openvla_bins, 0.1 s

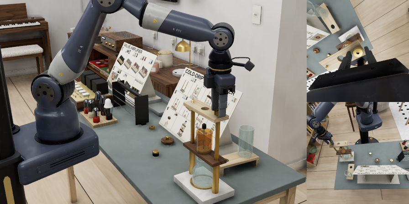R 197 23 1153, 3 93 37, 26 36 -90, 42. Base. Camera 762, -2 -93 -36

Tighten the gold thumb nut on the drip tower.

128 128 128 128 128 126 87 128 128 128
